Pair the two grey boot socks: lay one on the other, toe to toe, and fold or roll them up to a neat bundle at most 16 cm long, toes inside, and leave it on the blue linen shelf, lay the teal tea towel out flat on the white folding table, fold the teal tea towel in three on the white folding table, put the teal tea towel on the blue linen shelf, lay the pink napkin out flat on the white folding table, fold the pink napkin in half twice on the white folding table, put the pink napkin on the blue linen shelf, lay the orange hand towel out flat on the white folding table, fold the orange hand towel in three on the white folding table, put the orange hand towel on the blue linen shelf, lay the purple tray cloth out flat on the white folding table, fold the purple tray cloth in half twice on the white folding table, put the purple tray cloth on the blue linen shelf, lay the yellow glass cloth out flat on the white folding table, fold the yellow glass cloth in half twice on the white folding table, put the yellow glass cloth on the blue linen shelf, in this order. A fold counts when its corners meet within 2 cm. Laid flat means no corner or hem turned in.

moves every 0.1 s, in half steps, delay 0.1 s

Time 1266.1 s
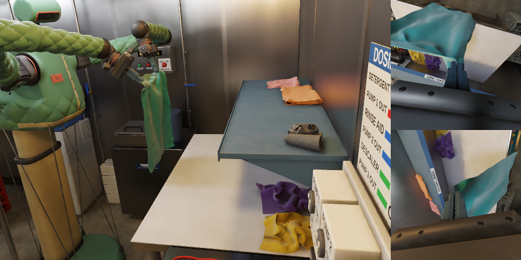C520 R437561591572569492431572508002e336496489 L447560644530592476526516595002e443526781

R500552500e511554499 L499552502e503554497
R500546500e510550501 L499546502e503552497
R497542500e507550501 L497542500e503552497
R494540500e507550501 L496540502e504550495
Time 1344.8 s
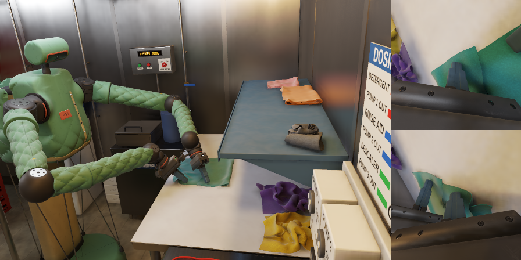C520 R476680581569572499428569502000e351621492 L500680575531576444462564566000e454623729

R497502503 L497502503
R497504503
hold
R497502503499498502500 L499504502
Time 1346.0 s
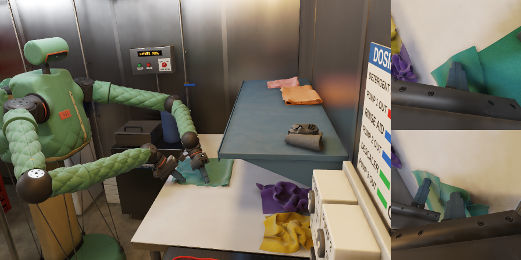C520 R473680582570572499428570501000e350622491 L499680575531576443462565566000e454623728

R479502506
R478502505
R478500505
R479502506
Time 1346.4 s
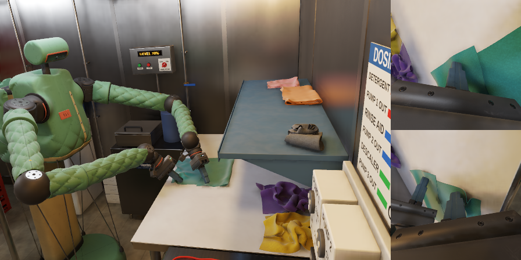C520 R469680583570572499428570501000e348623490 L499680575531576443462565566000e454623728

R478502507
R478502507
R476502506
R476502506
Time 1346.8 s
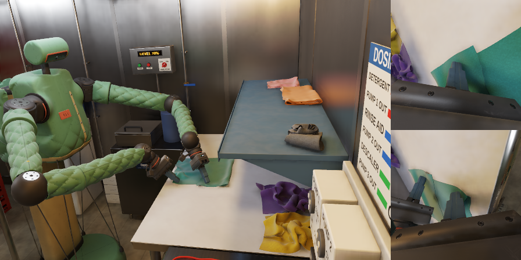C520 R465680584570572499428570501000e346623489 L499680575531576443462565566000e454623728

R476502506
R476502506
R479502506
R479502506
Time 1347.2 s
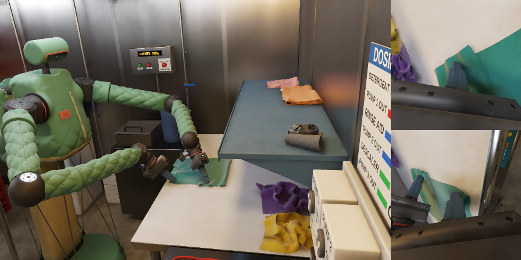C520 R461680584570572499428570501000e344624488 L499680575531576443462565566000e454623728

R479502506
R482502506
R482502506
R484502507
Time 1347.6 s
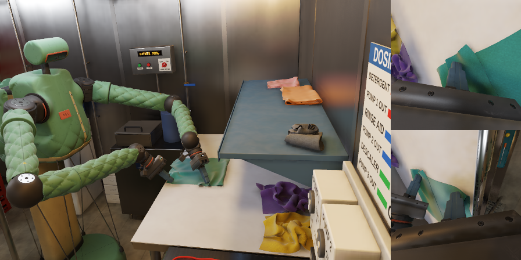C520 R458680585570572499428570501000e343624488 L499680575531576443462565566000e454623728

R485502505
R488502505
R489502504
hold
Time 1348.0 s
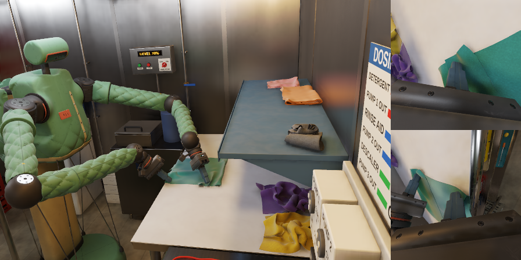C520 R456680586570572499428570501000e342624487 L499680575531576443462565566000e454623728

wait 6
R496498502 L499500504
R497494503 L499496504
R499488502 L500488503
R502482501 L500482503
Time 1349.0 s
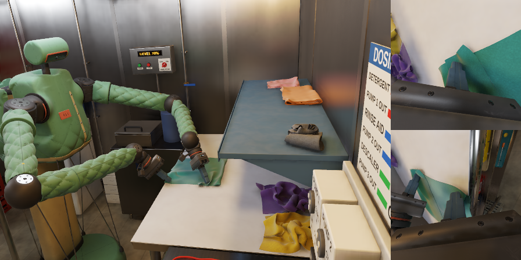C520 R456680586569572499428569501000e341624487 L499680575531576444462564566000e454623729

R502478501 L499476504
R499476502500500500514 L499474504
R498472499500502500506 L496472507500498500500
R497472497500502500509 L495470512502496501514
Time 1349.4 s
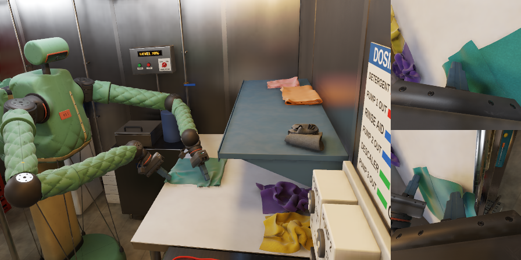C520 R456676585569572499428569501000e342622487 L500676575531576444462564566000e454621729

R497470497500500503500 L495464522502494501508
R497468495499500504505 L494456532502492501510
R495468493499502504500 L489454543503490503500
R494468492499504504507 L485452548503488503509
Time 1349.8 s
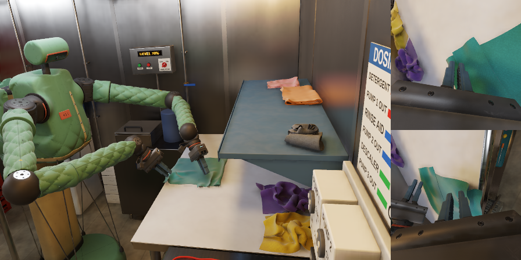C520 R456670584568573499427568501015e341619486 L499669579533577446459563565006e455618733

R494468492499502504500 L485454548506486502500
R494470495500502506506 L486460544506486502503
R495472493 L491464542503488503500
R495476493500502503500 L492470540503490503500
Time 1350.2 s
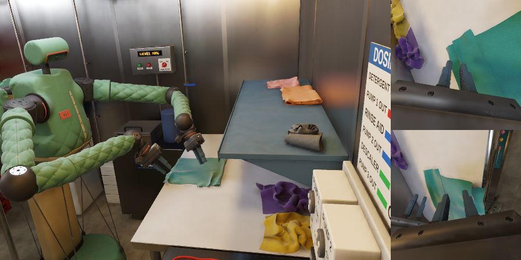C520 R455664582565576497424565503028e341615485 L496660589537580452451560563018e455612740

R497482495500502503500 L492478530503492503500
R498488499 L494486519
R498492499499500502500 L498492509500498500500
R499496502499500502505 L499496504500498500505
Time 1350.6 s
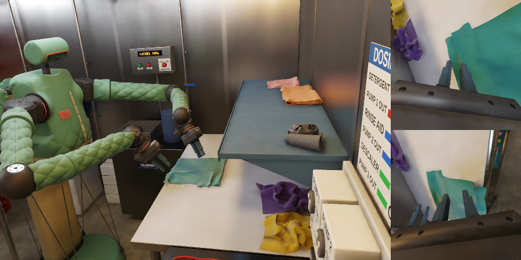C520 R454660580564577497423564504028e340613484 L495655595538581456447559561018e454610744

hold
hold
R497496503500500500497 L499498502500500500497
hold
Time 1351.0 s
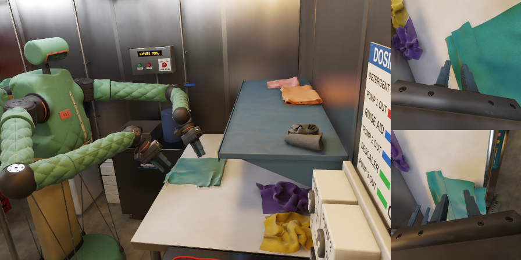C520 R454660580563577497423563503033e341613484 L495655595539581456446559561023e454610745

hold
hold
R506498500498500499497 L495496509
R514500499500500497490e515500505 L491496516500496500500e500500503
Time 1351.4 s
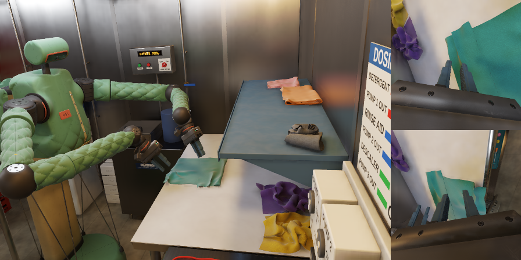C520 R454660580563577497423563504030e341613484 L495655595539581456446558561020e454610744

R527502496500502497500 L489496528498492499500
R539504491500502497491 L487494536498490499500
R547506491500502497500 L487492546498488499500
R552510489500502494496 L484494552498486499500
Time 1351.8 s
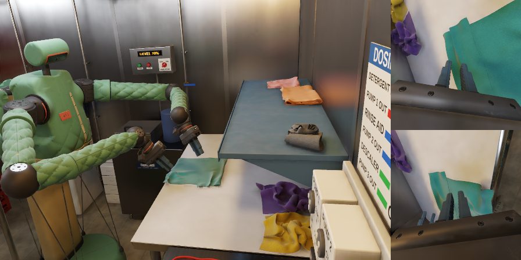C520 R460661579565576496424565504011e343613485 L493655600541581458444559558020e454609749

R553510487 L485496555500484500500
R554508486498502496495 L483498554500484500500
R553506487500502494500e531506519 L484498552498484499500
R547508488 L486498551498484499500
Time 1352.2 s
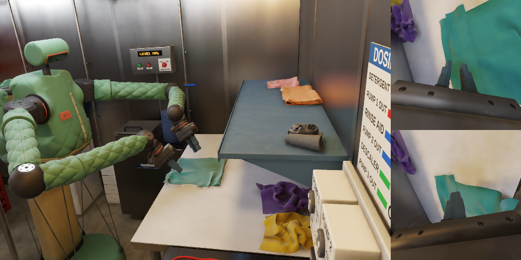C520 R472664576567574495426567505000e348615488 L490654611546580462438560551020e452610758

R542506491500502497500 L485498548500484500500
R541510493500504497500 L487500549500484500500
R542510491 L485500548501484498500
R542510491498502499500 L487502546500484497500e492502522
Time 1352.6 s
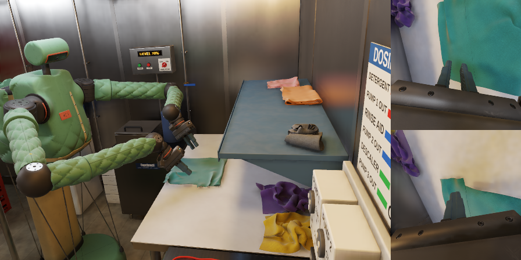C520 R482666573568573494428569506000e352616491 L487655622551580467433561542020e449611766

R538510493498504499500 L487504546498484499500
R532512493 L486504544500486500500
R522514495 L486504535500488500500
R513514498 L485504527500490500500
